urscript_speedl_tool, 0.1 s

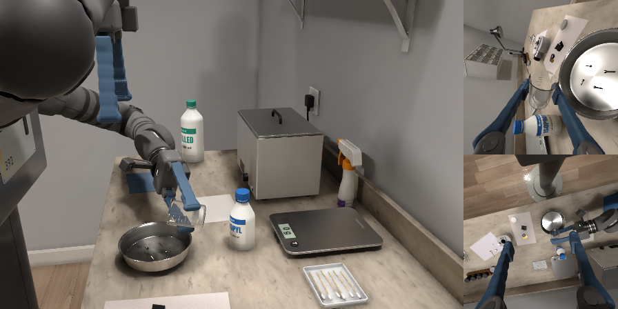R -191 164 668, 0 100 0, -11 0 99, 124. L -90 412 739, 39 31 -87, -26 94 22, 46. Camera 511, 0 36 93, 100 0 0

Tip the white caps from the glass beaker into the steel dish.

speedl(in_tool([0.000, 0.000, 0.000, 0.00, 0.00, 0.00]), a=5) # right
rq_move(0) # right
speedl(in_tool([0.012, 0.014, 0.000, 0.07, -0.01, 0.42]), a=5) # left
rq_move(180) # left
